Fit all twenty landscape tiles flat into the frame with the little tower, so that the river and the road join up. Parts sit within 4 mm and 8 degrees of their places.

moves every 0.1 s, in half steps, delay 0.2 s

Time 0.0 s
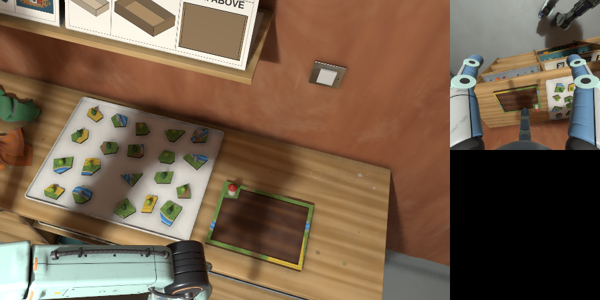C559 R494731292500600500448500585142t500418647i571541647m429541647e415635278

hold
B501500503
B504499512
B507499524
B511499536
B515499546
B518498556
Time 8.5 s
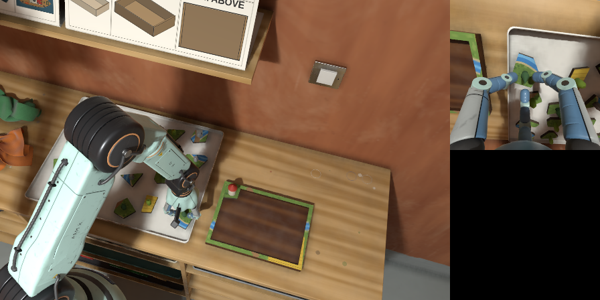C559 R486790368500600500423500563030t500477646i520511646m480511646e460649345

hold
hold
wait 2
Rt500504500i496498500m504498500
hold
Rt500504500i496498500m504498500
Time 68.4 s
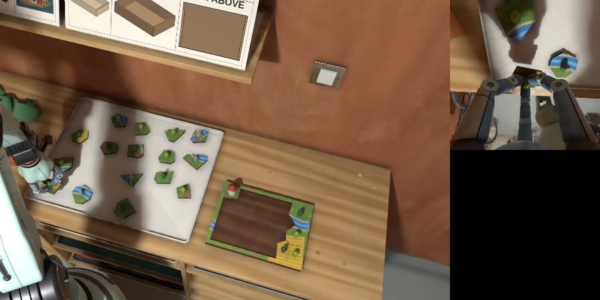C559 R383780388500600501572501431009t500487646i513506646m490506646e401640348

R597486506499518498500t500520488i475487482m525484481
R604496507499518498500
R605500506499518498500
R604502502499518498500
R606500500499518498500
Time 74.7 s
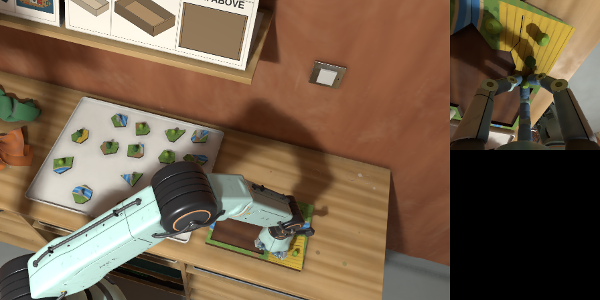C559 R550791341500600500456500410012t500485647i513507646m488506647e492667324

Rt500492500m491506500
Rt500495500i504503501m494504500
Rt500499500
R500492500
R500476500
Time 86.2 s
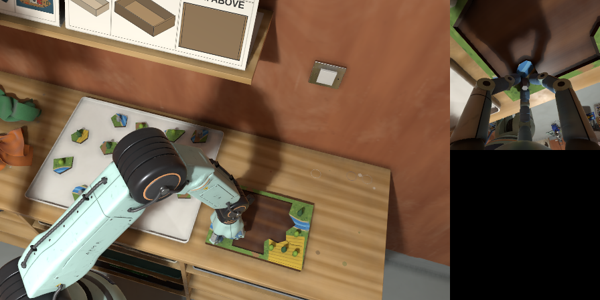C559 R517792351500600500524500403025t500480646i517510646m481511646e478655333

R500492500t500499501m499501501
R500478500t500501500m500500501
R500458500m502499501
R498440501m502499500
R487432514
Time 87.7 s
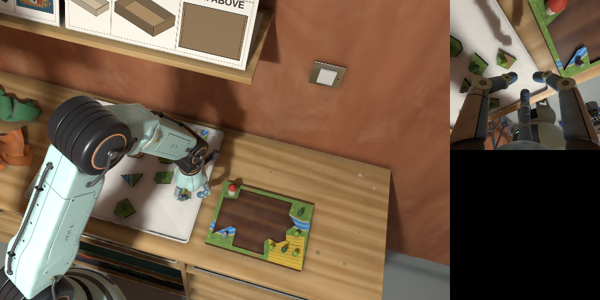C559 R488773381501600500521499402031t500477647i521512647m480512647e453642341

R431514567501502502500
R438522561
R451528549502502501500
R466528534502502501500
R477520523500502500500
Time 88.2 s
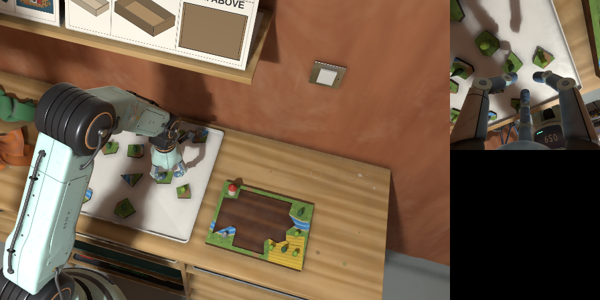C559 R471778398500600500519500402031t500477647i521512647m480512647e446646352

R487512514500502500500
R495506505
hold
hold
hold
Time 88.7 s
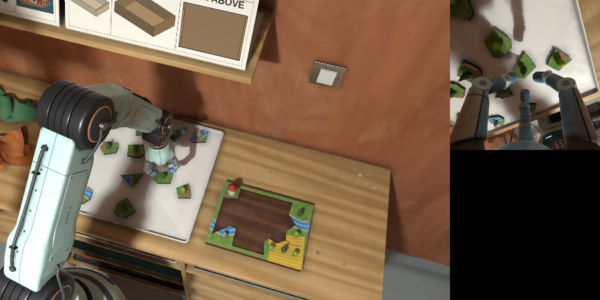C559 R468781401500600500518500402031t500477647i521512647m480512647e445649355

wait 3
R496516501
R496532501
R496542501
R498542501
R500536500
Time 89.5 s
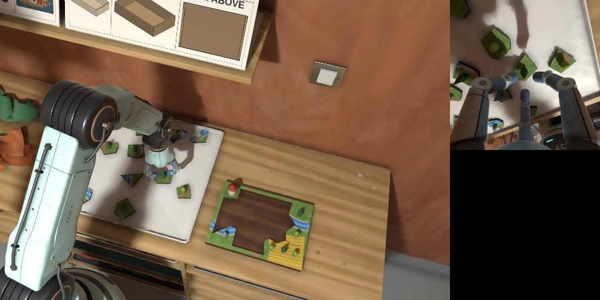C559 R467787401500600500518500402031t500477647i521512647m480512647e446652358

R502524499
R499512498
hold
hold
hold
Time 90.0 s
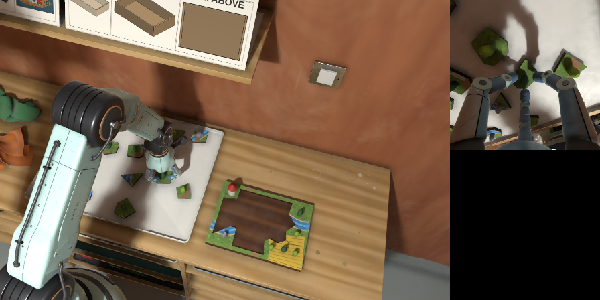C559 R467792401500600500518500402031t500477647i521512647m480512647e447656361

hold
Rt500505500i495497500m505497500
hold
Rt500505500i495497500m505497500
Rt500505500i495497500m505497500
Rt500505500i495497500m505497500
Rt500505500i495497500m505497500
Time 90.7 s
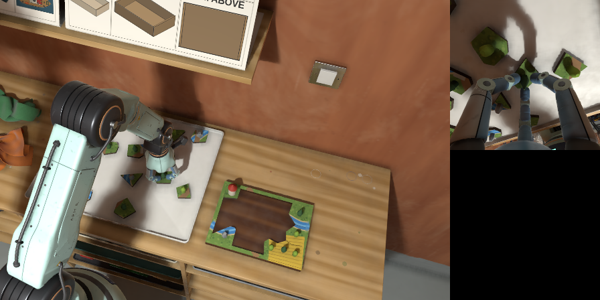C559 R467792401500600500518500402018t500483647i515509647m485508647e447656361

Rt500505500i495497500m505497500
Rt500504498i494496497m506496497
R500502500t500512493i484491489m516491489
Rt500519488i475486481m525486481
Rt500520487i474486480m526486480
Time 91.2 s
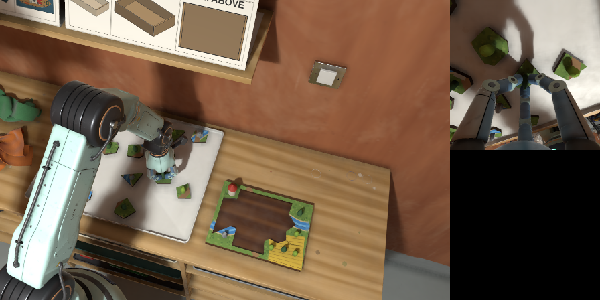C559 R467792401500600500518500402010t500487647i511506647m489506647e447656361

Rt500519488i475486481m525486481
hold
hold
R500496500
R500490500502498499500
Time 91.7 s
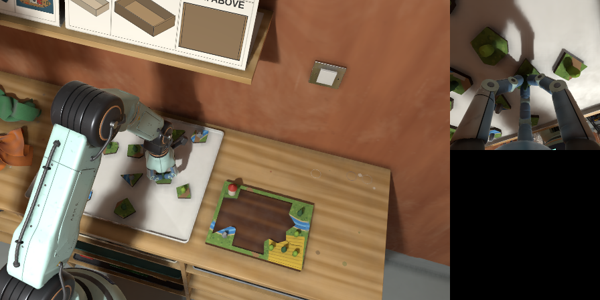C559 R467792401500600500518500402008t500488646i511506646m490506646e447656361

R500482500502486499500
R501476502500472500500
R501472502500464500500
R500470500500462500500
R502468499500464500500
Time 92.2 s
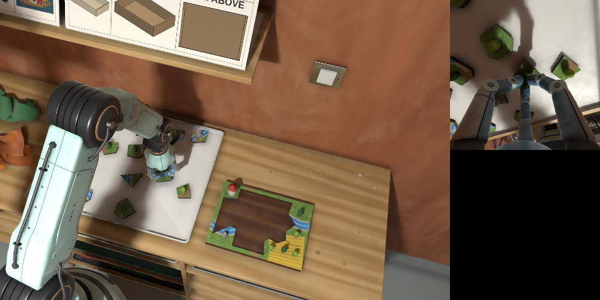C559 R467787401500600500535500406008t500488645i511506646m490506646e446652358

R501468498498464501500
R503468497498464501500
R508470498500464500500
R513472494500462500500
R518476491500464500500
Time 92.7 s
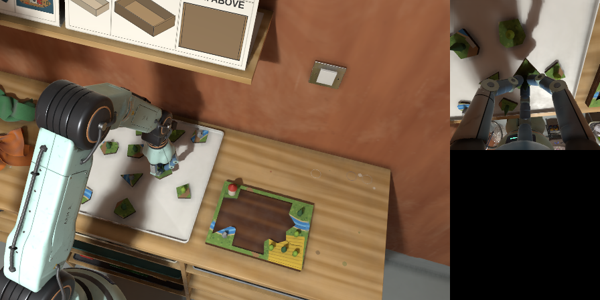C559 R468779401500600500565500424008t500488645i511506646m490506646e444647354

R522482490500464500500
R526486489500464500500
R528488488500464500500
R528492488500464500500
R530494488500462500500
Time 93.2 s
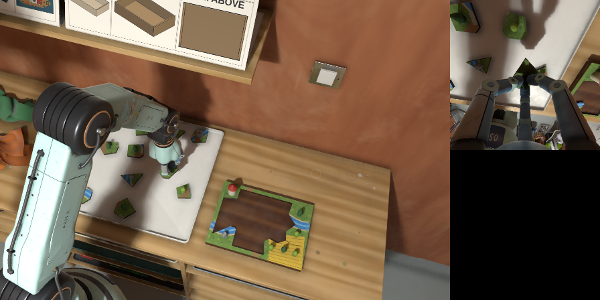C559 R474774398500600500587500451008t500488645i511506646m490506646e446645350

R530496488500464500500
R530498488500464500500
R528500488499464498500
R530500488499464498500
R530500488500464500500
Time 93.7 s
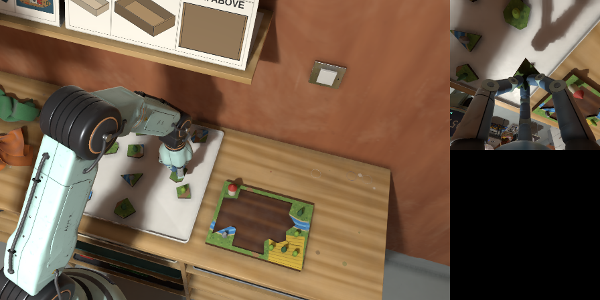C559 R482773394500600500599500483008t500488645i511506646m490506646e450645348

R530500488500462500500
R529500486500462500500
R529500486500464500500
R530500488500464500500
R530500488500464500500
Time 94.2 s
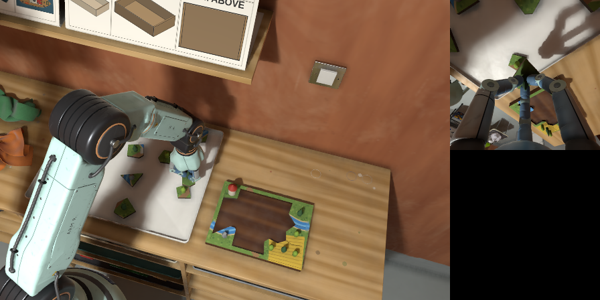C559 R490773391500600500598500518008t500488645i511506646m490506646e454645346

R530500488499464498500
R528500488499464498500
R529500486500462500500
R529500486500464500500
R530500488500464500500
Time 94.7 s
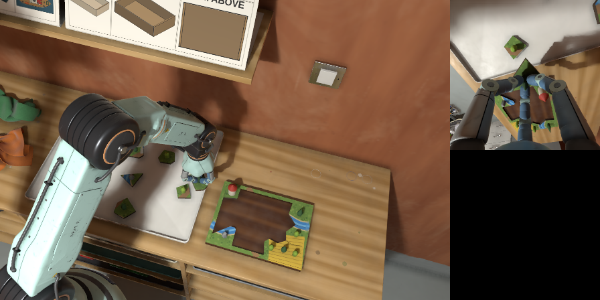C559 R498773387500600500586500551008t500488645i511506646m490506646e458646344

R530500488500464500500
R530500488500464500500
R530500488500464500500
R528500488499464498500t500518490m525485481
R527500486499464498500
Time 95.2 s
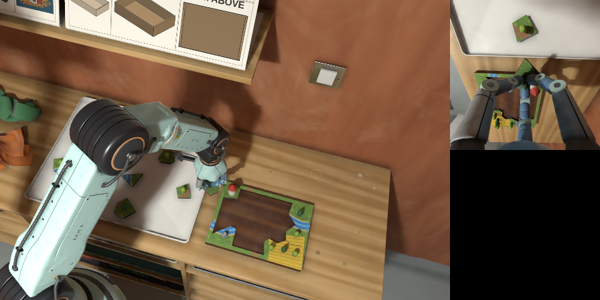C559 R506773384500600500564500577008t500488645i511506646m490506646e462648343

R530500488500464500500
R532500487500462500500
R530500488500462500500
R527500486500464500500
R529500486500464500500
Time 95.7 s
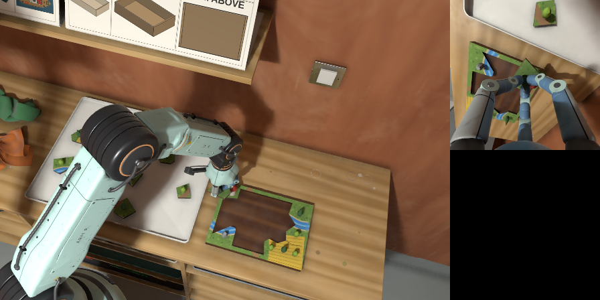C559 R514773380500600500533500594008t500488646i511506646m490506646e466649341

R526500489499464498500
R521500492499464498500
R513500496500468500500
R509500495500474500500
R503500497500484500500
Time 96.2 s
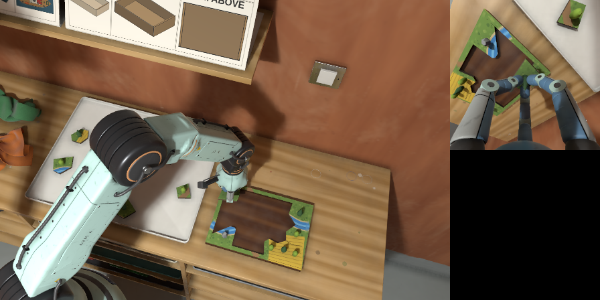C559 R520773377500600500500500600008t500488646i511506646m490506646e469651340

hold
R500500500
hold
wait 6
R504516499
R505534496500502500500
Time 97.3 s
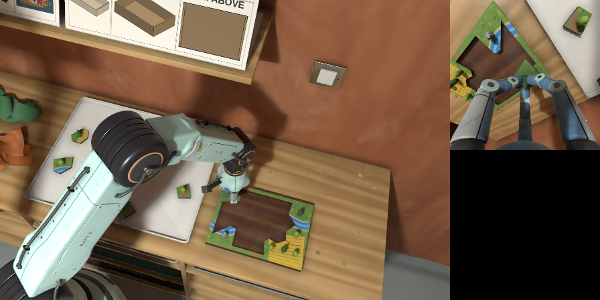C559 R521773377500600500493500600008t500488646i511506646m490506646e469651339

R505548496
R502552499500502500500
R500548500
R500538500
R500528500
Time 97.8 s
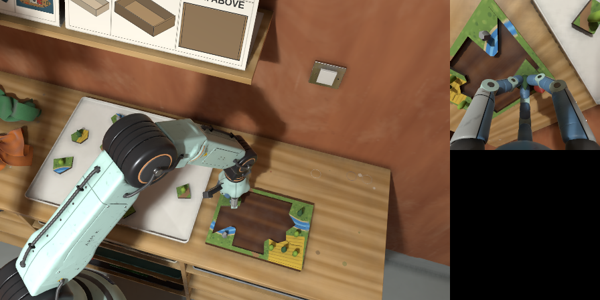C559 R522784376500600500495500600008t500488646i511506646m490506646e474658343

R500520500
R499510502
R497504503
R497502505
R497502505
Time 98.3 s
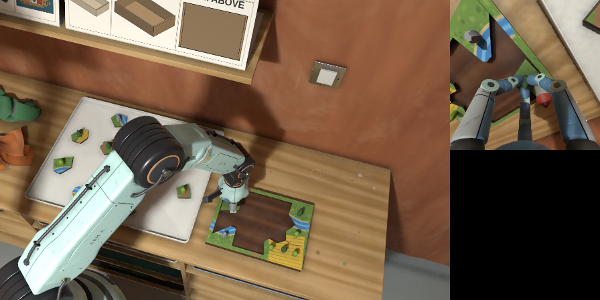C559 R522789377500600500495500600008t500488646i511506646m490506646e475661344

R499504502
R498506501
hold
hold
hold
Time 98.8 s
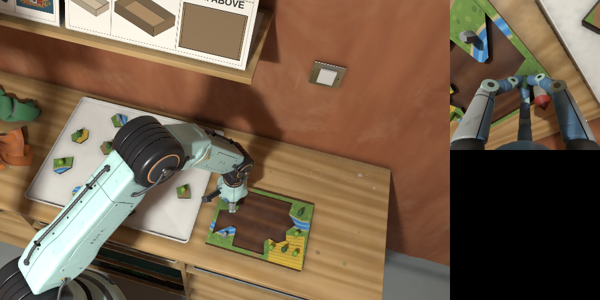C559 R521790377500600500495500600008t500488646i510506646m490505646e475661345

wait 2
Rt500510495i487492492m514492491
Rt500501500i499500500m501500500
Rt500498500i502501500m498501500
R501502502t500496500i503502500m497502500
Rt500491499i508505499m491505499
Rt500490500i508505500m491506500
Rt500494500m494504500
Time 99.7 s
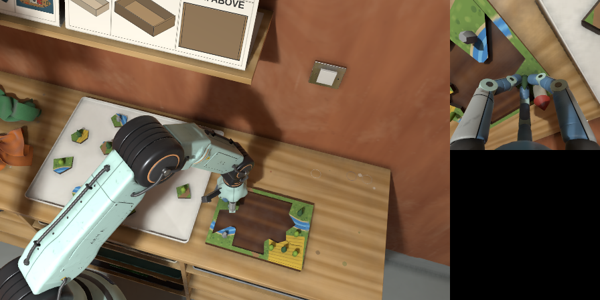C559 R521790378500600500495500600015t500484646i513507646m487507646e476661345

Rt500499501
R500490500i501500500
R500476500t500501500
R496456501
R492438502500496500500
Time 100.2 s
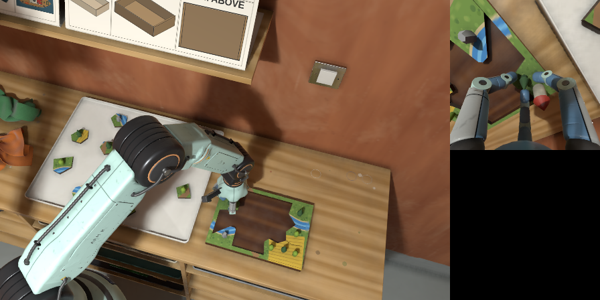C559 R521789378500600500495500600030t500477647i520512646m480511646e475660344

R471434514498492501500
R436446530498492501500
R406466544500492500500
R393486550500492500500
R386496554501492502500
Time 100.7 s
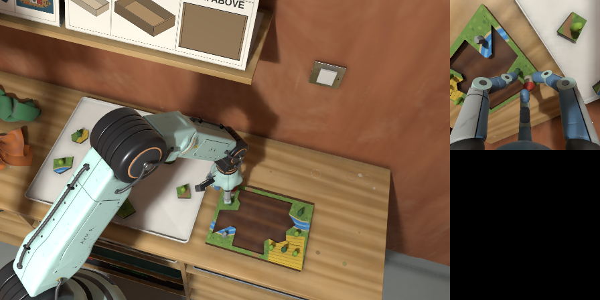C559 R511774382501600500490500599030t500477646i520511646m480511646e463649343

R386500554501494502500
R388500552501494502500
R386500552501492502500
R384500555501492502500
R386500554501492502500
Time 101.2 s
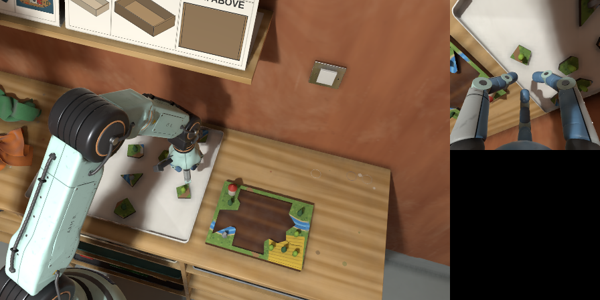C559 R481773397501600500483500599030t500477646i520511646m480511646e447645350

R386500554501492502500
R388502554501492502500
R386502554501492502500
R386500554501492502500
R384500555500492500500
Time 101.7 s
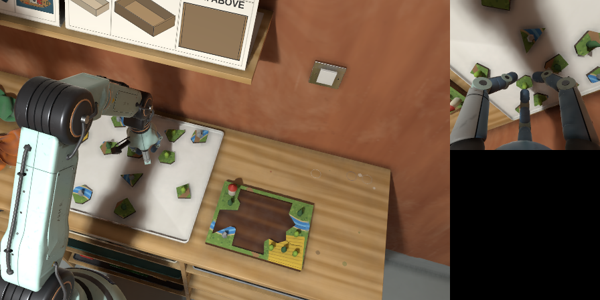C559 R450773412500600500476500597030t500477646i520511646m480511646e432647357

R388500552500492500500
R386500554501492502500
R388500554501492502500
R392504551501492502500
R399512547501492502500
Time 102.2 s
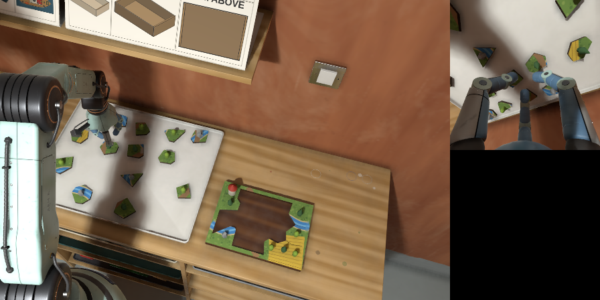C559 R419773427501600500468501595030t500477646i520511646m480511646e416653364

R414522540501492502500
R432530533502492501500
R453530523502492501500
R469524515501494502500
R481514507501496502500
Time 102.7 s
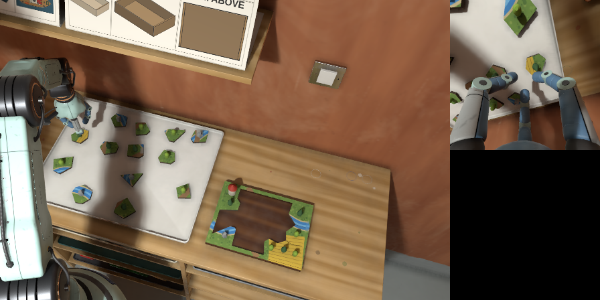C559 R395778438500600500462500592030t500477646i520511646m480511646e405663371

hold
hold
hold
hold
hold
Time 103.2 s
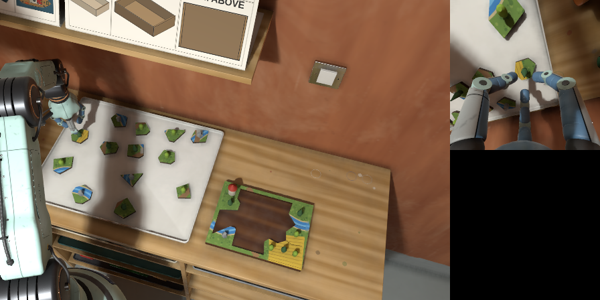C559 R392781440500600500459500591030t500477646i520511646m480511646e404665372

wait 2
R503516503
R506534507
R504544507
R501542504
R500536500
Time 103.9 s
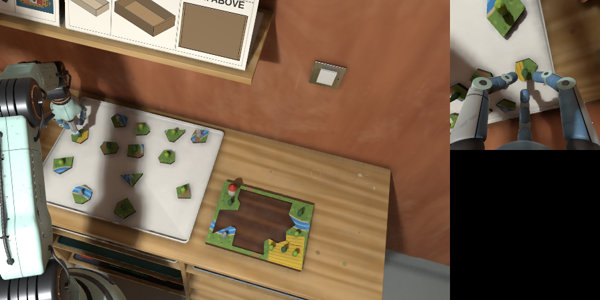C559 R393786441500600500459500591030t500477646i520511646m480511646e404669375

R500524500
R500512500
hold
R499500498499500498500
hold
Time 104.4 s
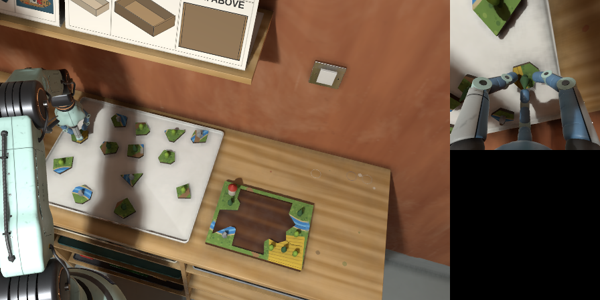C559 R393792441500600500459500591030t500477646i520511646m480511646e404673377

hold
hold
Rt500505500i496498500m504498500
hold
Rt500505500m504498500
Rt500505500i496498500m504498500
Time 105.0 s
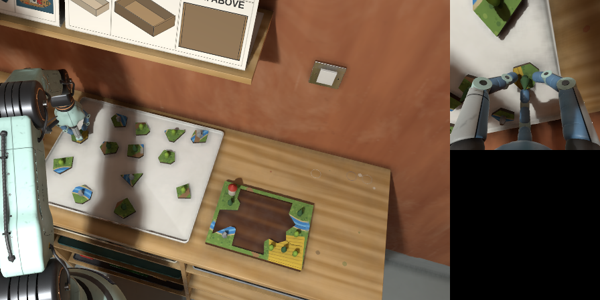C559 R393792441500600500459500591026t500480646i519510646m481511646e404673377

Rt500505500i496498500m504498500
Rt500505500i496498500m504498500
Rt500505500i496498500m504498500
Rt500503500i496498500m504498500
Rt500504498i495497497m505497497
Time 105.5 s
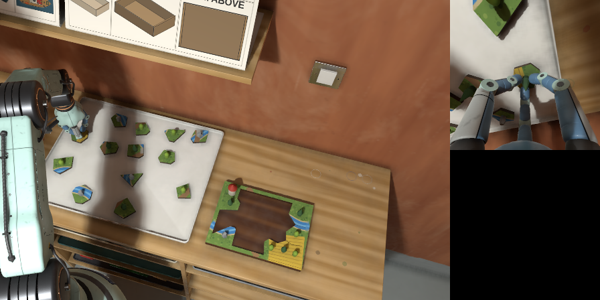C559 R393792441500600500459500591013t500487647i514508647m487508647e404673377

R500502500t500511493i485491490m515491490
Rt500519488i477486483m523487483
Rt500520488i475486482m525486482
hold
R500490500500504500500
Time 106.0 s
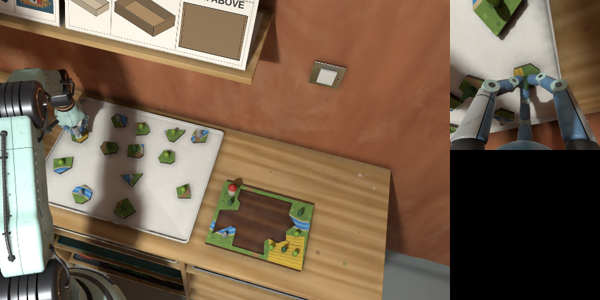C559 R393793441500600500459500591008t500490645i512506645m489507646e404673377

R500474500500510500500t500518489
R502454499500516500500
R504436499500518500500
R522430490500518500500
R553436473500518500500
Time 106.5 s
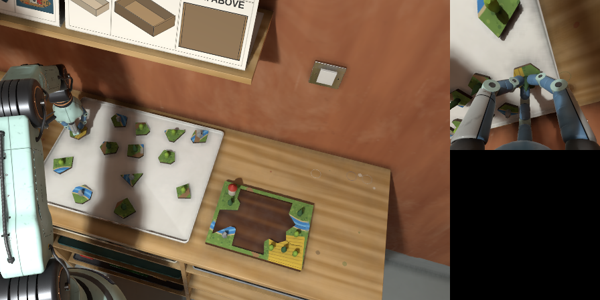C559 R393783441500600500469500595008t500490645i512506645m489507646e405667374

R576456460500518500500
R589478455500518500500
R594494451498520501500
R594500451498520501500
R594500451499518498500
